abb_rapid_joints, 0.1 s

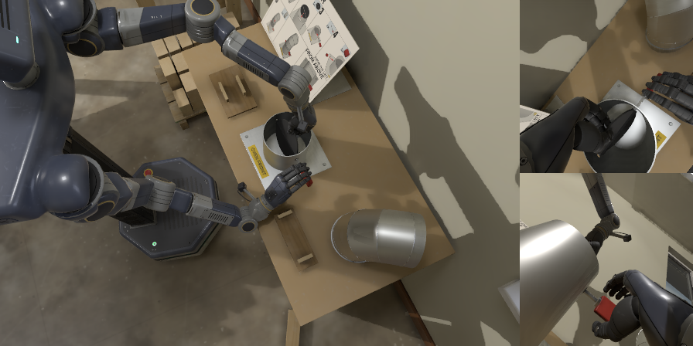R joints -30 19 63 47 118 -73 -151, 596 -145 890, 93 32 -18, 12 20 97, 56, tips 15 11 124, 21 82 125, 4 82 125, -13 82 122, -27 85 109. L joints 0 81 -87 43 77 -76 42, 586 -19 944, -47 -3 -88, -88 6 47, 0, tips 15 -43 124, 21 -60 123, 4 -55 125, -12 -54 121, -27 -57 109. Torso joints 632. Base. Camera 426 -457 1967, 3 30 -95, 98 -18 -2
T_ROB_R: MoveAbsJ [-30.1,19.1,63.2,47.0,117.8,-73.1,-150.5], vmax, fine, tool0;
T_ROB_R: g_MoveTo 55.9;
T_ROB_R: Set_thumb [14.9,11.3,124.4];
T_ROB_R: Set_index [21.0,82.4,125.4];
T_ROB_R: Set_middle [4.0,82.0,125.5];
T_ROB_R: Set_ring [-12.7,82.5,121.7];
T_ROB_R: Set_little [-27.2,85.1,109.4];
T_ROB_L: MoveAbsJ [0.0,80.7,-86.9,43.4,77.4,-76.3,42.1], vmax, fine, tool0;
T_ROB_L: g_MoveTo 0.0;
T_ROB_L: Set_thumb [15.4,-43.2,123.6];
T_ROB_L: Set_index [20.9,-60.1,122.9];
T_ROB_L: Set_middle [3.7,-55.0,125.1];
T_ROB_L: Set_ring [-12.4,-54.1,120.7];
T_ROB_L: Set_little [-27.1,-57.2,109.3];
Set_torso [631.7];
Set_base [0.0,0.0,0.0];

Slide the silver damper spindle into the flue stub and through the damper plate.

T_ROB_R: MoveAbsJ [-28.1,19.9,62.8,45.5,116.8,-74.9,-151.1], vmax, fine, tool0;
T_ROB_R: Set_thumb [14.7,11.3,124.5];
T_ROB_R: Set_index [20.8,82.4,125.7];
T_ROB_R: Set_middle [3.8,81.6,125.5];
T_ROB_R: Set_ring [-12.6,81.9,121.7];
T_ROB_R: Set_little [-27.5,84.4,109.3];
T_ROB_L: MoveAbsJ [0.0,80.8,-86.8,43.5,77.5,-76.5,42.2], vmax, fine, tool0;
T_ROB_L: Set_thumb [14.8,-58.4,116.7];
T_ROB_L: Set_index [20.6,-55.8,122.0];
T_ROB_L: Set_middle [4.6,-45.0,120.0];
T_ROB_L: Set_ring [-12.4,-54.2,120.7];
T_ROB_L: Set_little [-27.1,-57.1,109.3];
Set_base [0.0,-0.1,0.0];
